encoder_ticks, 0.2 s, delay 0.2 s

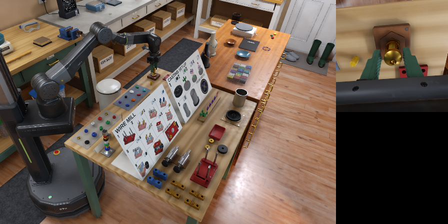R joints -29 67 34 -1 79 71, 729 290 69, 0 0 -100, 66 75 0, 37. Torso joints 478. Base. Camera 468 -1245 1064, 18 72 -67, 98 -20 5
1713,2809,2438,2041,2941,2854,37,478,0,0,2048

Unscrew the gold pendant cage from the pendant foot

1714,2810,2435,2043,2945,3459,37,478,0,0,2048
